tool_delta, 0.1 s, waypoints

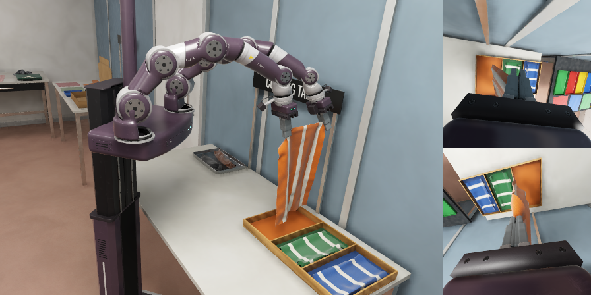R 268 393 1205, 22 97 7, -50 5 87, 2. L 457 396 1327, 44 90 -6, 45 -27 -85, 6. Base. Camera 885, 2 36 93, 100 -6 0

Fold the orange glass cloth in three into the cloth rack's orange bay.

R499498500500501500498 L502503501499500501496 B500500499
